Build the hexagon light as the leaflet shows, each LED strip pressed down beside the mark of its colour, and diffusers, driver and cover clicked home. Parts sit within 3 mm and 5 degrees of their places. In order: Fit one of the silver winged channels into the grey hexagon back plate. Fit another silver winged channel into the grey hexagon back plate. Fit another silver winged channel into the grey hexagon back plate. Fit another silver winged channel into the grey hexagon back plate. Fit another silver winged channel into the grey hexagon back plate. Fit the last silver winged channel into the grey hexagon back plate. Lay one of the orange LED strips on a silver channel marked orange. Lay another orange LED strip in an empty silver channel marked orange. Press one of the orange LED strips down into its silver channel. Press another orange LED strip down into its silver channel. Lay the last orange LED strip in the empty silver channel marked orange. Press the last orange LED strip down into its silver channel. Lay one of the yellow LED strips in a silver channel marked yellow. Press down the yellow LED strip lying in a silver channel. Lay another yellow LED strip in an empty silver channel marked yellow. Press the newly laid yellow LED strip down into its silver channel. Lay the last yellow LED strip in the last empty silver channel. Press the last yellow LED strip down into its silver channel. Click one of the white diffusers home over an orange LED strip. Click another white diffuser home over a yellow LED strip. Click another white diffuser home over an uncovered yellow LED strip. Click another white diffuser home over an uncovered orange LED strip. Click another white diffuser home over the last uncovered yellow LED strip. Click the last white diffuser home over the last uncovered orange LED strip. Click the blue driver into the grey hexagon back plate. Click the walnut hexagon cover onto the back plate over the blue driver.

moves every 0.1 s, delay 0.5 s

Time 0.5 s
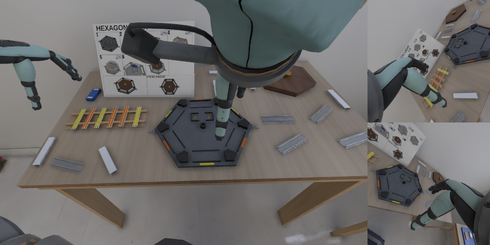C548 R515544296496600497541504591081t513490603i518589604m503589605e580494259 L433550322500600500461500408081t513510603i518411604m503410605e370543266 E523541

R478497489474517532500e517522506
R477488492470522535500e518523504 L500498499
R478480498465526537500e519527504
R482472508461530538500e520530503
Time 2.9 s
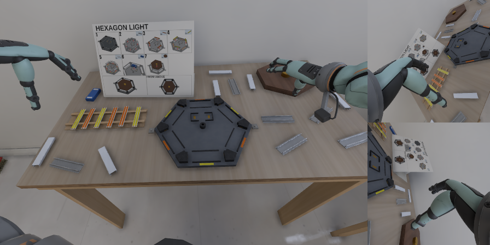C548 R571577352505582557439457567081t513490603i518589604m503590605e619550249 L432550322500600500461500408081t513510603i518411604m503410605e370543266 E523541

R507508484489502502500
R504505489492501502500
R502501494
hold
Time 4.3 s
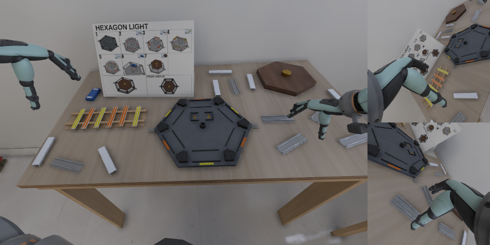C548 R586598332500600501455500589081t513490603i518589604m503590605e622548243 L432549322500600500461500408081t513510603i518411604m503410605e370543266 E523541

R499513498500499500500t500504500i500496500m500492500
R498517498t500500499i500497499
R499521499t500507499i500492499m500490500
R499525498t500509500i500490500m500488500
R499523498500500500500t500501500i500499500m500499500
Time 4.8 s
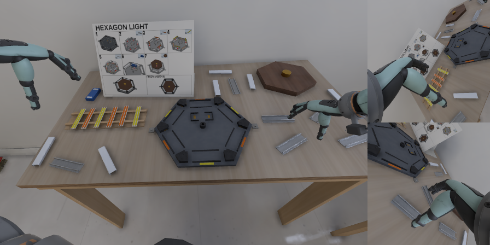C548 R586599332500600501455499589078t513496605i518585605m503587605e622549243 L432549322500600500461500408081t513510603i518411604m503410605e370543266 E523541

R500518498t501515499i500490500m500494499
R500512498t500502500i500496500m500497500
R500507499i500497500
Rt499497499
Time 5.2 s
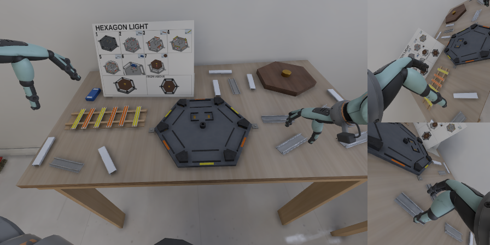C548 R585607331500600500454500589063t513502605i518577606m503578605e621553244 L432549322500600500461500408081t513510603i518411604m503410605e370543266 E523541

hold
hold
hold
hold
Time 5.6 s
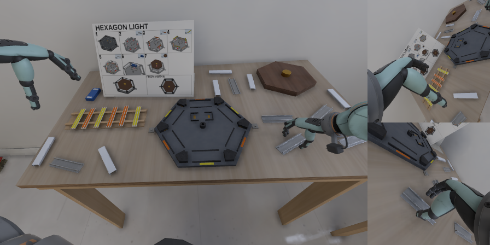C548 R585616331500600500454500589043t513513605i518567606m504570605e621558244 L432549322500600500461500408081t513510603i518411604m503410605e370543266 E523541

hold
hold
R500498498
hold
R500498499
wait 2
R500500499
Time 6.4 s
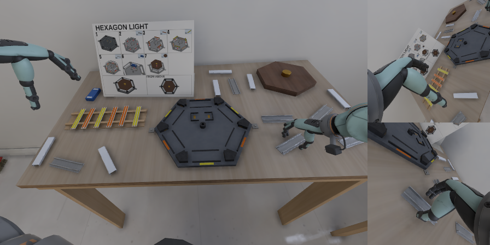C548 R585617331500600500454500589046t512510604i518569606m504569605e620559244 L432549322500600500461500408081t513510603i518411604m503410605e370543266 E523541

R500501499
R501502499
R501502499
R500502499
R500501499
R500500499
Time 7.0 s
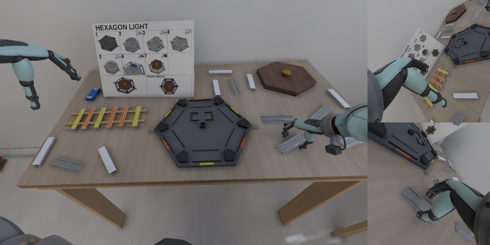C548 R585617331500600500454500589046t512510604i518569606m504569605e620559244 L432549322500600500461500408081t513510603i518411604m503410605e370543266 E523541

R501501499
R501501499
R500501499
R500501499
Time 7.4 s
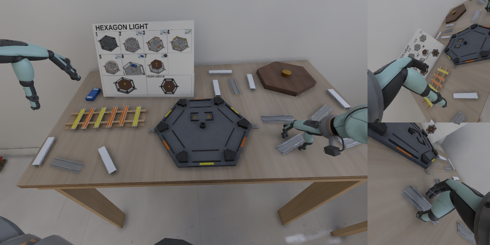C548 R585619331500600500454500589046t512510604i518569606m504569605e620560244 L432549322500600500461500408081t513510603i518411604m503410605e370543266 E523541

R500498499
hold
R500499499
hold
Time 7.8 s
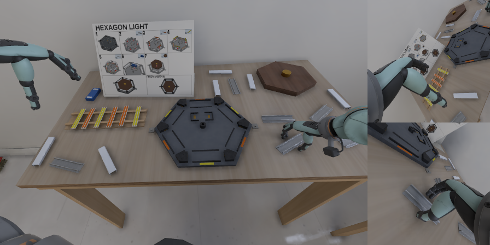C548 R585619331500600500454500589046t512510604i518569606m504569605e620560244 L432549322500600500461500408081t513510603i518411604m503410605e370543266 E523541

hold
hold
R501497500t500503501i500497500m500497500
R501495500t501504500i500498499m500499499
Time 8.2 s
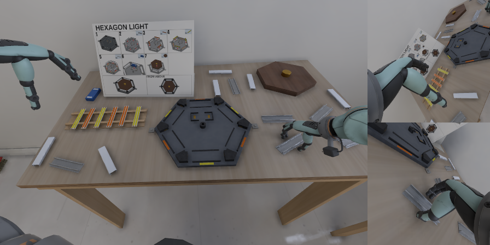C548 R585620332500600500454500589046t512510604i518569606m503569605e620560244 L432549322500600500461500408081t513510603i518411604m503410605e370543266 E523541

Rt501509499i500495499m500497499
R500498499t501513498i500492499m500496499
Rt500503500i500496500m500496500
Rm500496501
Rt500501500i500499500m500500501
Rt500499501m500499501
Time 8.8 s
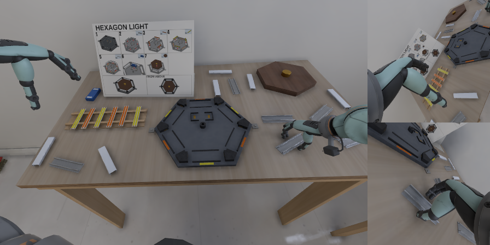C548 R585619332500600500454500589042t513512604i518567606m504567605e620560244 L432549322500600500461500408081t513510603i518411604m503410605e370543266 E523541

Rt500503501i500493501m500495500
Ri500496501m500490500
Rt500504500i500496500m500494500
Rt500505500i500495500m500494500
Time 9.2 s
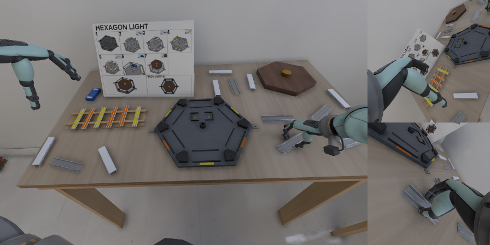C548 R585619332500600500454500589031t513519604i518562605m504563605e620560244 L432549322500600500461500408081t513510603i518411604m503410605e370543266 E523541

Rt500504499i500496499m500499499
Rt500509497i500493498m500498498
Rt501514496i500491497m500497498
hold
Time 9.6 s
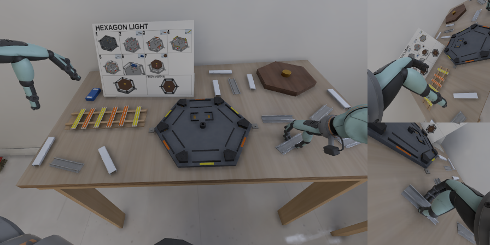C548 R585619332500600500454500589023t513521605i518557606m504557606e620560244 L432549322500600500461500408081t513510603i518411604m503410605e370543266 E523541

Ri499491498m500496499
hold
Ri499491497
hold
R500498499
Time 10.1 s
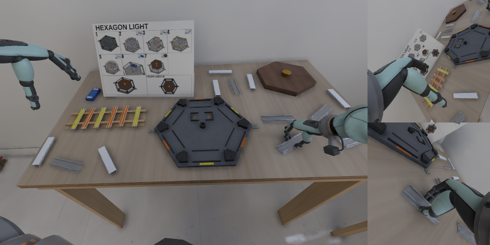C548 R585619332500600500454500589020t513523604i518554605m504555605e620560244 L432549322500600500461500408081t513510603i518411604m503410605e370543266 E523541

R500496499
R500492499
R498486499500499500500
R495479500500498500500t501511497i500492498m500497499
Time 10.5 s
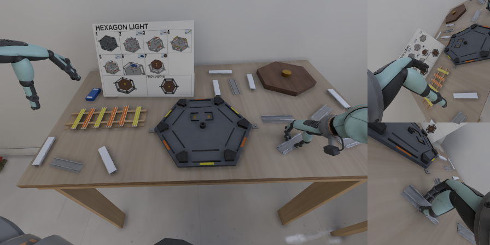C548 R585619332500600500454500589019t513523604i517554605m503555605e620560244 L432549322500600500461500408081t513510603i518411604m503410605e370543266 E523541

R488473501500496500500
R479472502500493500500
R469476503500489500500t503512496m500497499
R461482504500487500500
